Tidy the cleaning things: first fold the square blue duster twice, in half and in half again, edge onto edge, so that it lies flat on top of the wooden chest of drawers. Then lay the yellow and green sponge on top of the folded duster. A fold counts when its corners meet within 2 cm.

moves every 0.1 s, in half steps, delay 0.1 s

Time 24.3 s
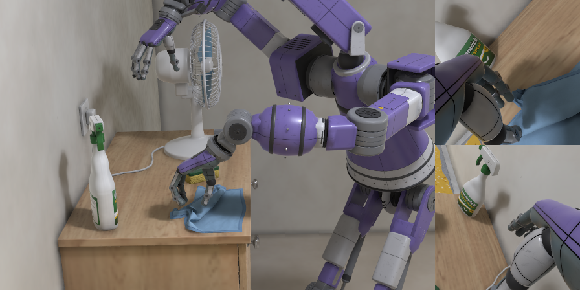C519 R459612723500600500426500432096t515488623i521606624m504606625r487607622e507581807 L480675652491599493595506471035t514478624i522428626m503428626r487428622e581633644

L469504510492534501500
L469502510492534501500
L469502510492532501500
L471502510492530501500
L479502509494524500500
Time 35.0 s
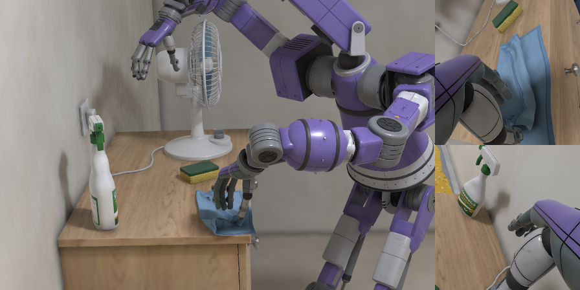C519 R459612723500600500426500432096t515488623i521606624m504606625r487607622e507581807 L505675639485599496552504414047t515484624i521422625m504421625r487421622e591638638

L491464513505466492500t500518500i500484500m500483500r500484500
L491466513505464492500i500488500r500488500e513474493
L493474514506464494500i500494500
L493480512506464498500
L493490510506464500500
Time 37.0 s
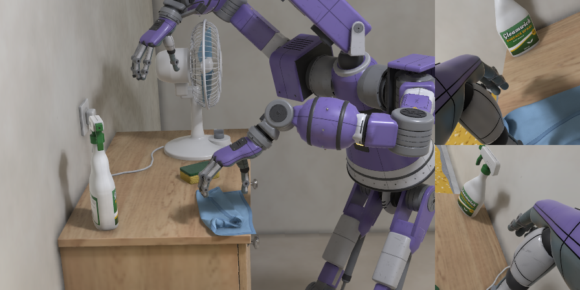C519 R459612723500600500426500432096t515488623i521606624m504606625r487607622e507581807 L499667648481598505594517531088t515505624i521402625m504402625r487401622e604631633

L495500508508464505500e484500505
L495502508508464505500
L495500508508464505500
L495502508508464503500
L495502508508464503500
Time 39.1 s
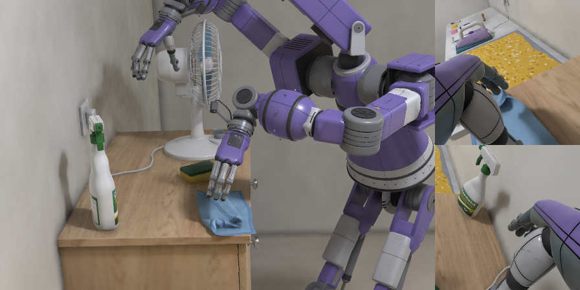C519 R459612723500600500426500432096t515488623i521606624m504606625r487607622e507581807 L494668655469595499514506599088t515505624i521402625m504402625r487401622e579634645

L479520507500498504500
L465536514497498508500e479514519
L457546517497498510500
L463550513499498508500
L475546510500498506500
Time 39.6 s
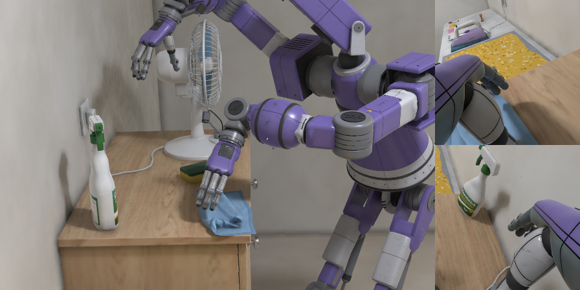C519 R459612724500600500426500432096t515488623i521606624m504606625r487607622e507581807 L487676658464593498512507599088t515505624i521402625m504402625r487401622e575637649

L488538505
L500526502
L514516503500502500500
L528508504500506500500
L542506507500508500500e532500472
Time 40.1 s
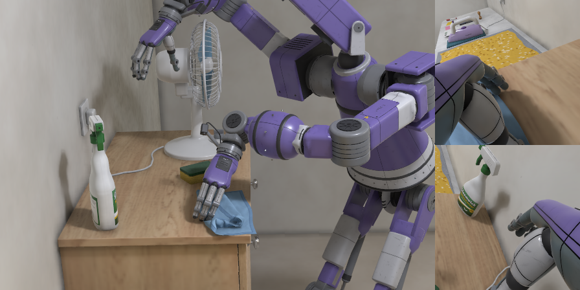C519 R459612724500600500426500432096t515488623i521606624m504606625r487607622e507581807 L486683659462592498512508599088t517505624i521402625m504402625r488401622e574642651

L551504510500510498500e538498469
L557504510500510498500e542500467
L559504510500510498500t496500500
L559504510500510498500
L557504510500510498500r499501500
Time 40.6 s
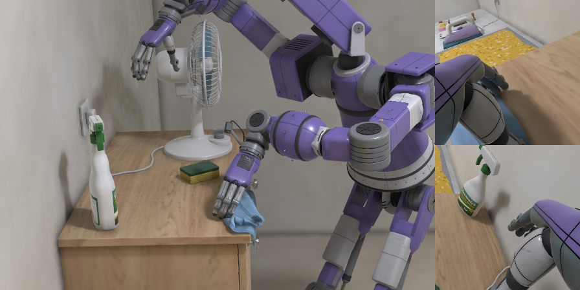C519 R459612724500600500426500432096t515488623i521606624m504606625r487607622e507581807 L499683662462592501521507598087t517504624i521402625m504402625r488401622e584643643

L550504507500510498500t495501500
L540504507500508498500
L526504504
L512506503
L504506500
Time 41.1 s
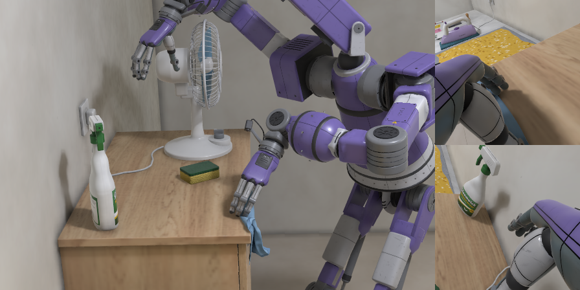C519 R459612724500600500426500432096t515488623i521606624m504606625r487607622e507581807 L509683663462592504527507596088t515505625i521402625m504402625r487401622e592644638

Lt496500499
L502506500498502500500
hold
hold
hold
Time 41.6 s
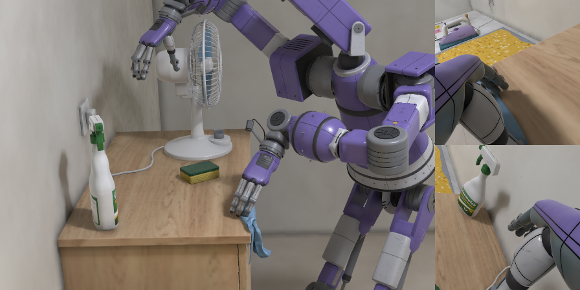C519 R459612724500600500426500432096t515488623i521606624m504606625r487607622e507581807 L509683664461592504527508596088t515505624i521402625m504402625r487401622e593644638

hold
L494504500
L484504503t495500500e485494507
L466506506e471494514
L451506507t499498501
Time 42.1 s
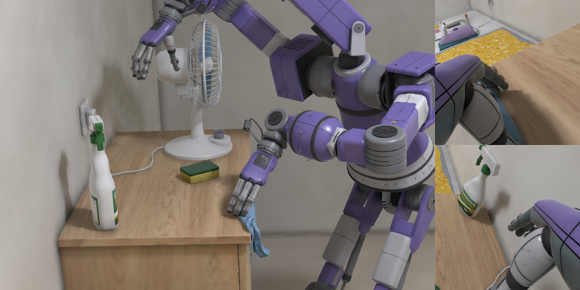C519 R459612724500600500426500432096t515488623i521606624m504606625r487607622e507581807 L507683664462592504527507596090t511506624i521402625m504402625r487402622e592643639

L443506508t501497501
L437506508t502496501r501499500
L437506510t503495501
L437506510t503495501
L437506508t503496501e453494535
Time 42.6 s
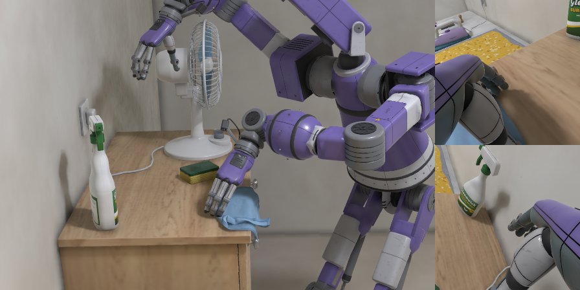C519 R459612724500600500426500432096t515488623i521606624m504606625r487607622e507581807 L492683666462593504528507596089t513506624i521402625m504402625r488401622e581643645

L437504508
L443502506
L455496507t501496500i500503500m500503500r500503500
L472476502t500491500i500509500m500509500r500508500
L488456497498498500500t500489500i500512500m500512500r500512500
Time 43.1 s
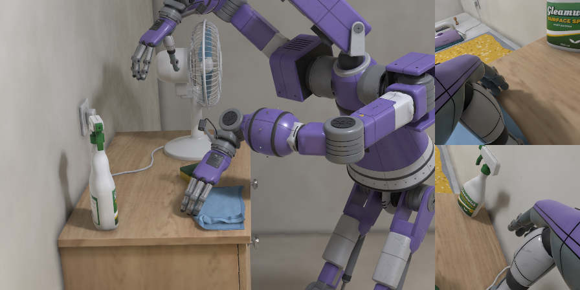C519 R459612723500600500426500432096t515488623i521606624m504606625r487607622e507581807 L479683668463593504528507596083t515502625i521404625m504404625r488402622e571642654

L505450488498498496500t499489500i500512500m500512500r500512500
L516456479499498492500t500489500i500512500m500512500r500512500
L522472469499498490500t500490500i500512500m500512500r500512500e513472485
L525482464499498488500t500490500i500512500m500512500r500512500
L527488462497498488500t500491500i500511500m500512500r500512500
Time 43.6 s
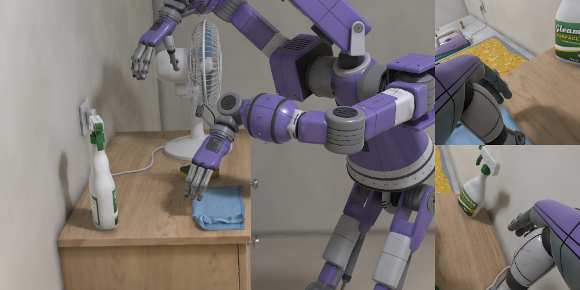C519 R459612724500600500426500432096t515488623i521606624m504606625r487607622e507581807 L481672663468595502526507596047t515485625i521423625m504423625r488422622e571635653

L529490462497498486500t500490500i500505500m500505500r500505500
L529490464499498486500t500497500i500504500m500504500r500505500
L529488464499498488500t500496500
L527488464497498488500t500496499i500504500
L524490468497498488500t501485496i500508498m500505499
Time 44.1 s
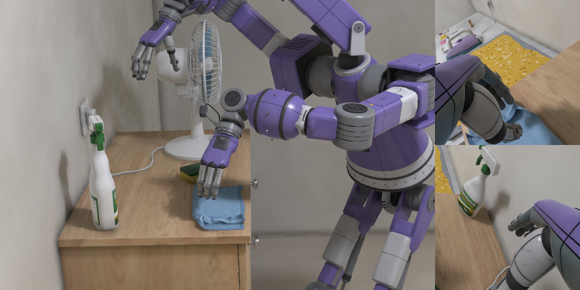C519 R459612723500600500426500432096t515488623i521606624m504606625r487607622e507581807 L489669653479598500525506597029t515476625i521432625m504432625r488432622e575632649

L518494475499498492500t500499500i500499500m499500500
L511496483498498494500i500497500m500499500e504488496
hold
L502498498
hold
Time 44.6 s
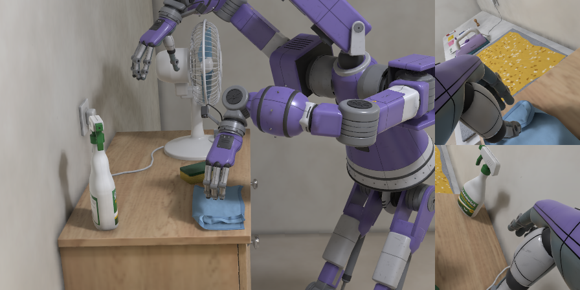C519 R459612723500600500426500432096t515488623i521606624m504606625r487607622e507581807 L493668648485599498524506597026t515473624i521433625m504433625r488432622e577629647

hold
L498504498500498500500t500503500i500497500m500497500r499497500
L496506498498496498500t500509500i500492500m500492500r499491500
L492510495494492498500t500514500i500487500m500487500r500488500
L490512493492488497500t500512500i500488500m500488500r500488500
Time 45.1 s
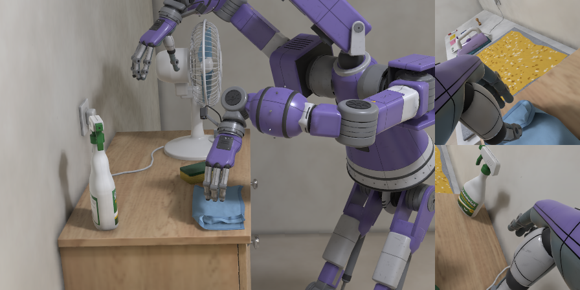C519 R459612723500600500426500432096t515488623i521606624m504606625r487607622e507581807 L493669647486599497522506597037t515479625i521427625m504427625r487427622e577629647

L490514493490486497500i500493500m500493500
L491514491490486497500
L490516493490486495500
L490518493490486495500
L492522493490488497500
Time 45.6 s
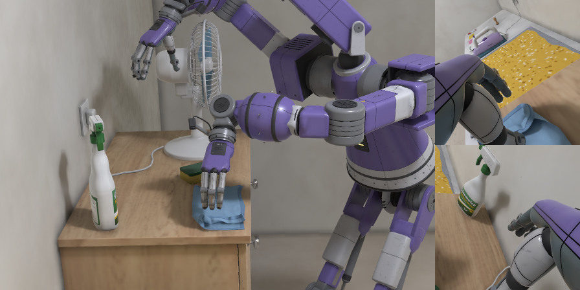C519 R459612723500600500426500432096t515488623i521606624m504606625r487607622e507581807 L490673645491599487510514598056t515489625i521418625m504418625r487417622e571631653

L494528496494492500500
L498532496
L501532492
L501524482
L502514474
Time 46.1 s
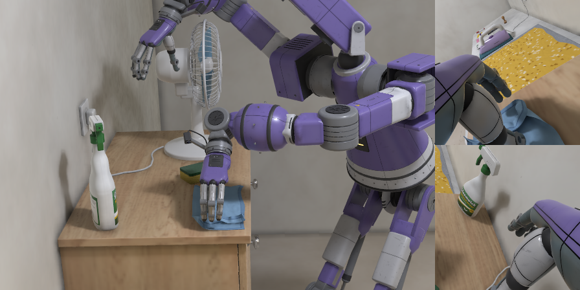C519 R459612723500600500426500432096t515488623i521606624m504606625r487607622e507581807 L489680643492598483506518598056t515489625i521418625m504418625r487417622e568635656

L502506466
L503502460e509494489
L503500458e509492489
L503500458
L503500460
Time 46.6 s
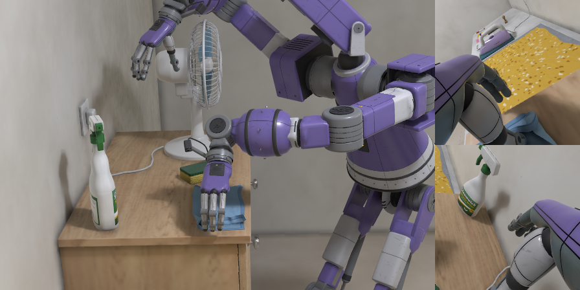C519 R459612724500600500426500432096t515488623i521606624m504606625r487607622e507581807 L490682633492598483506518598056t515489625i521418625m504418625r487417622e570635654

L505498460
L504484466
L504466476t500496500i500503500m500503500r500503500
L504452500502502500500t500491500i500508500m500508500r500508500
L508446527504504502500t500488500i500512500m500512500r500512500
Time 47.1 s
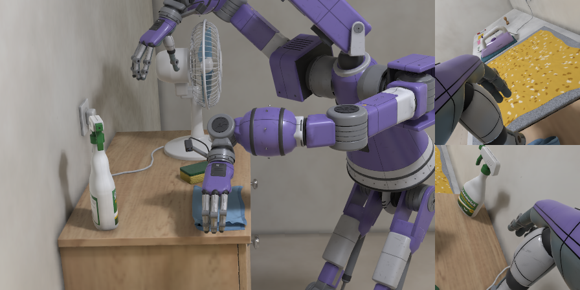C519 R459612723500600500426500432096t515488623i521606624m504606625r487607622e507581807 L491677625492598483506517598052t515487625i521420625m504419625r487419622e572633651

L516458557508508503500t500489500i500512500m500512500r500512500e519476483
L521472578512512505500t500495499i500503500m500501500r500506500e521482481
L522482588514514505500t500501500i500501500m500501500
L520486582514512505500t500501500r500501500
L518492563510508503500t501491498i500506499m500505499
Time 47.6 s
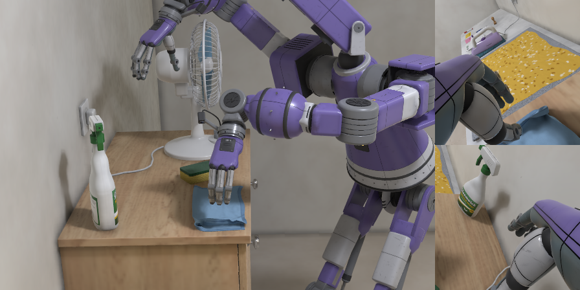C519 R459612723500600500426500432096t515488623i521606624m504606625r487607622e507581807 L495668643486599492514510598032t515477624i521430625m504429625r487431622e577628647

L511494543508506501500t500498500i500502500m500502500
L505498520t500496500i500502500m500501500r500501500
Lt501490498i500505499m500503499
Lt500499500i500501500m500501500
Lt500503501i500499501
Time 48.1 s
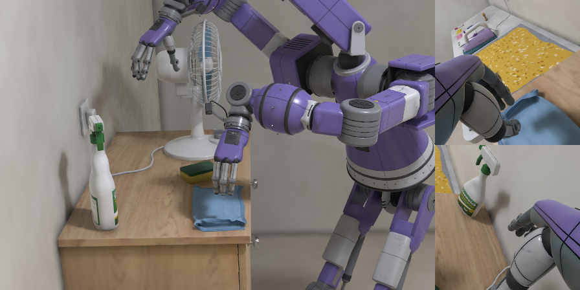C519 R459612723500600500426500432096t515488623i521606624m504606625r487607622e507581807 L498667650485599497518505598018t516468623i521436624m504433624r487432622e578629646

L498502500t499509502i500494501m500496501r500497500
L490504495496498500500t499509501i500493501m500494501r500495500
L479510488490496499500t500506500i500495500m500495500
L459518481482492497500
L444528474476490496500
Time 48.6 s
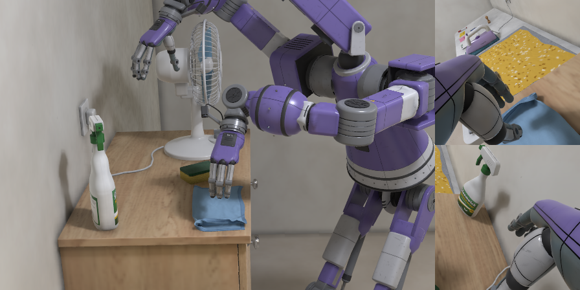C519 R459612723500600500426500432096t515488623i521606624m504606625r487607622e507581807 L494668649486599493516510598035t515478625i521428626m504428625r487428622e576629648

L442532472474490496500e444506556
L452534475478490496500
L469534484484494499500
L485538491
L495532490496500502500
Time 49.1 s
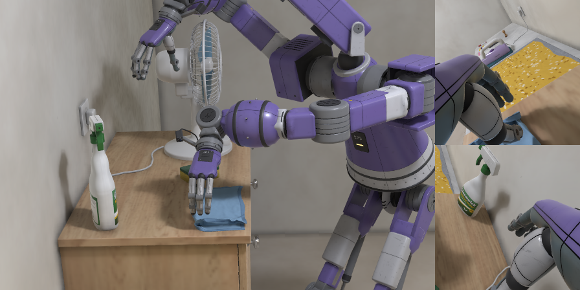C519 R459612724500600500426500432096t515488623i521606624m504606625r487607622e507581807 L483677642491596474509526596036t515479624i521428626m504428625r487427622e563632661

L499524484
L502514476
L504506468
L504502466
L502500466
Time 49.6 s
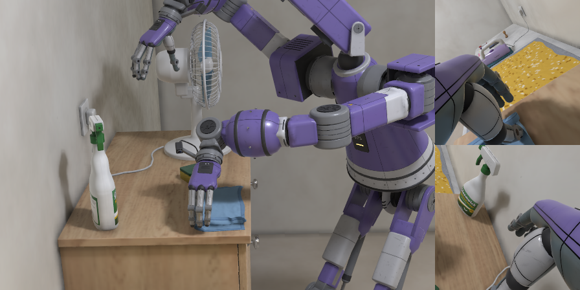C519 R459612724500600500426500432096t515488623i521606624m504606625r487607622e507581807 L483682636490596473509528596036t515479624i521428626m504428625r487427622e564635660

L502500466
L505498464
L504496466
L504488470t500496500i500503500m500502500r500503500
L505472480t500495500i500505500m500505500r500505500e509478491
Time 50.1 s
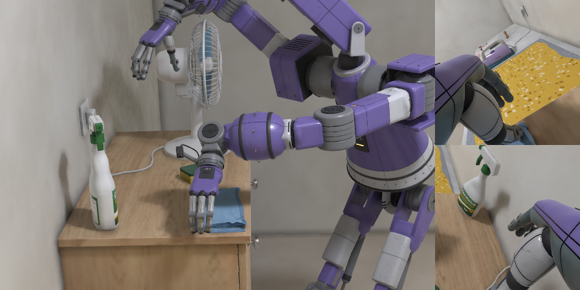C519 R459612723500600500426500432096t515488623i521606624m504606625r487607622e507581807 L484681627490596473509527596036t515479624i521428626m504428625r487427622e566635658

L506456494502500500500i500504500
L517450517508504501500t500494499i500504499m500501500r500506500
L529458540512508501500t500499500i500501500m500501500r500501500
L540466557516510503500
L547478571520512503500r500498500e545488459
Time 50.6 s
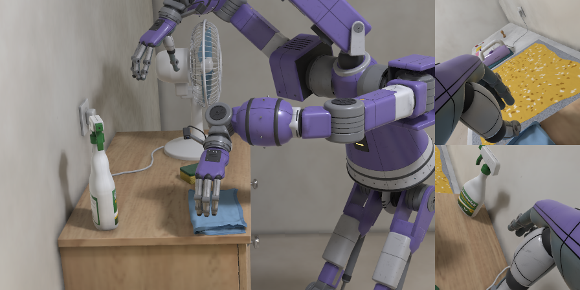C519 R459612723500600500426500432096t515488623i521606624m504606625r487607622e507581807 L488670631489597480512522597025t515472624i521433625m504432625r487434622e571629653

L547486573522512502500e540492467
L543488567520512501500e536496472
L533492550516508501500
L522496532510506499500
L511498517
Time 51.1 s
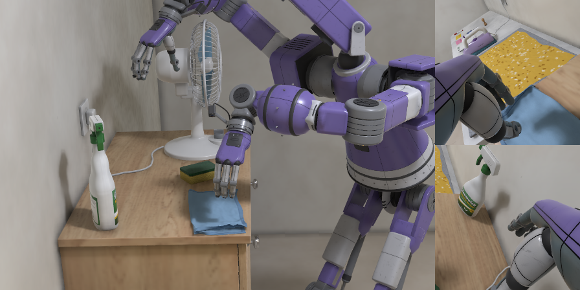C519 R459612723500600500426500432096t515488623i521606624m504606625r487607622e507581807 L499667648485599496521507598026t515473624i521433626m504433625r487432622e580628644

L504500506
hold
hold
L499506492502496498500
L497512482500492496500
L494524468501488492500
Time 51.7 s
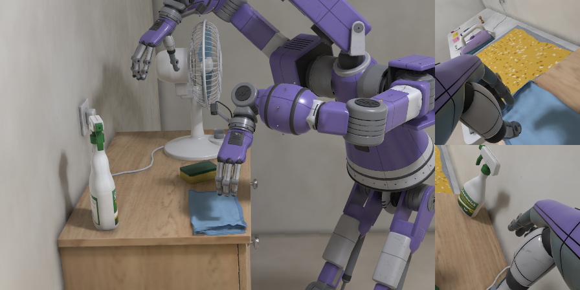C519 R459612724500600500426500432096t515488623i521606624m504606625r487607622e507581807 L500667649486599498521505598026t515473624i521433626m504433625r487432622e581628644

L491534455501484488500
L489540451501482486500
L491542451499482486500
L495540464499486490500
L496536478500490494500
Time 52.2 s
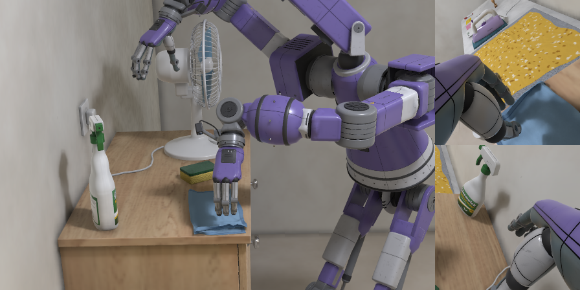C519 R459612723500600500426500432096t515488623i521606624m504606625r487607622e507581807 L498676638497600497508503600026t515473624i521433626m504433625r487432622e575631648

L499528488
L498516496
L500508500
hold
hold
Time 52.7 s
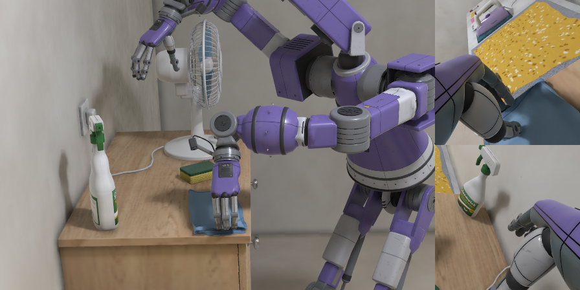C519 R459612723500600500426500432096t515488623i521606624m504606625r487607622e507581807 L497682635500600498503502600026t515473624i521433626m504433625r487432622e573634650

hold
L500502500
L500506500
L500510500
L500510502t500497500i500504500m500502500r500503500
Lt500495500i500506500m500505500r500505500
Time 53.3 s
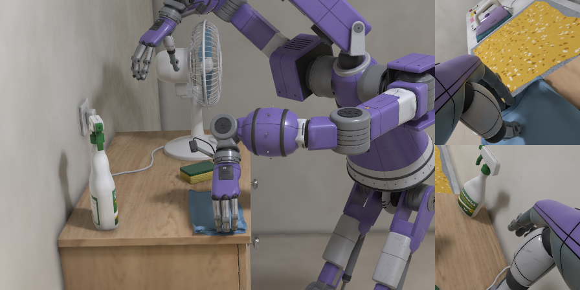C519 R459612723500600500426500432096t515488623i521606624m504606625r487607622e507581807 L498684635500600497503503600025t515473624i521433626m504433625r487432622e573635650

L500504504i500506500r500506500
L500504504t500495500i500506500m500505500r500506500e500494500
L502504506t500495500i500506500m500505500r500506500
L502504506i500506500m500505500r500506500
L502504504t500495500i500507500m500505500r500506500
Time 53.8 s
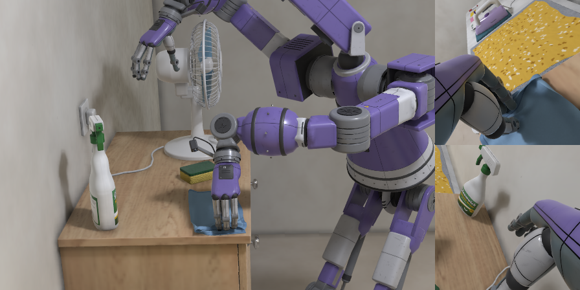C519 R459612724500600500426500432096t515488623i521606624m504606625r487607622e507581807 L498684636500600498503502600010t515467624i521442626m504440625r487441622e573634650

L500504506t500495500i500507499m500505500r500506500
L500504506t500495500i500507499m500505500r500506500
L500504506t500495500i500507498m500505500r500506500
L502506504t500494500m500505500r500505500
Lt500493500i500503499m500505500
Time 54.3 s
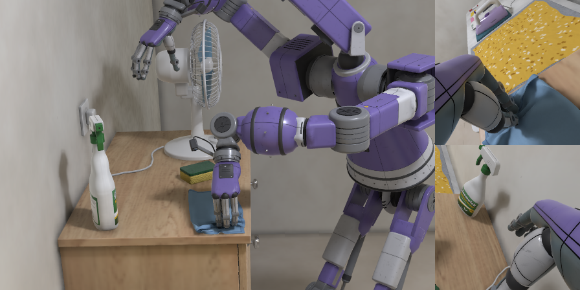C519 R459612724500600500426500432096t515488623i521606624m504606625r487607622e507581807 L498684638500600497503503600000t515462625i521448626m504447626r487450622e573634650

L500506502t500497499m500506499
L500506502t501488496i499509497m500504498
L500506502t502478491i498515494m500506496
L500498506t503470487i497519492m501508495
L499486510
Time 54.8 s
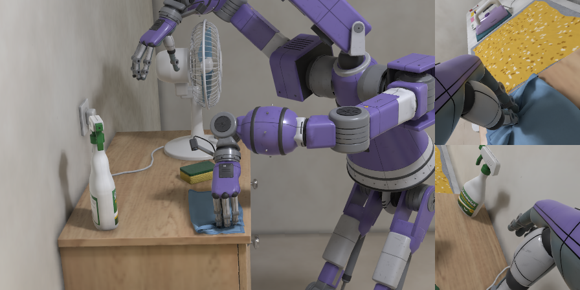C519 R459612724500600500426500432096t515488623i521606624m504606625r487607622e507581807 L498684638500600497503503600000t515460625i522448626m504451625r487453622e573634650

L499466518498500502500
L500450526
L499444538498500504500
L497448548e489470511
L496458558500500504500e485462515
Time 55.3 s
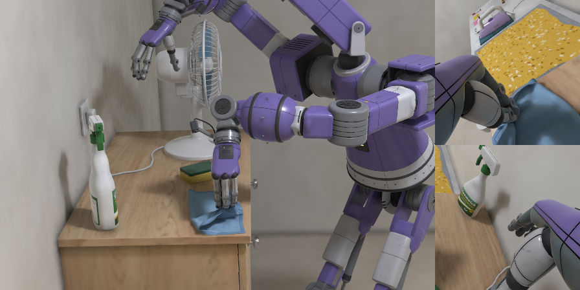C519 R459612724500600500426500432096t515488623i521606624m504606625r487607622e507581807 L497673645498600496503504600000t515457625i522452625m504450625r487453622e572631651

L498466564498500504500e487452517
L497476568498500506500e484454521
L497484572498500506500e482454527
L497500570500500506500e482458529
L495512570500500506500e478478531
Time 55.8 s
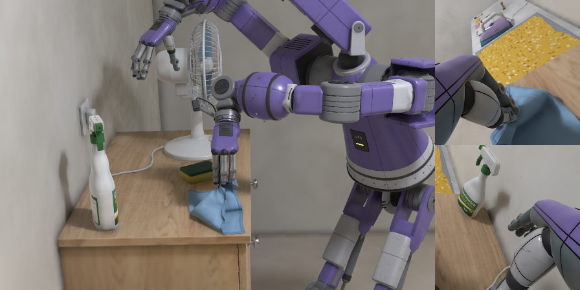C519 R459612724500600500426500432096t515488623i521606624m504606625r487607622e507581807 L496666663493600494503506600000t515457625i522452625m504450625r487453622e568619656

L497518568498500504500e476506528
L498520562498500504500
L499516548500500504500
L498512530500500504500
L499504514
